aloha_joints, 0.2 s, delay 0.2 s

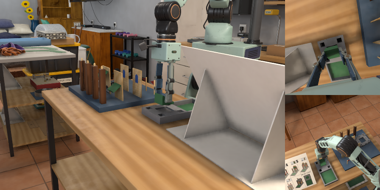R joints -19 44 -15 95 19 38 12, 575 85 901, 8 4 -100, -31 -95 -6, 48. Torso joints 405. Base. Camera 1335 655 1183, -72 -63 -29, -66 75 1
[-0.325, 0.767, -0.253, 1.664, 0.327, 0.671, 0.218, 0.35, 0.405, 0.000, 0.000, 0.000]

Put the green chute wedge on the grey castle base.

[-0.319, 0.789, -0.240, 1.668, 0.338, 0.636, 0.211, 0.28, 0.405, 0.000, 0.000, 0.000]
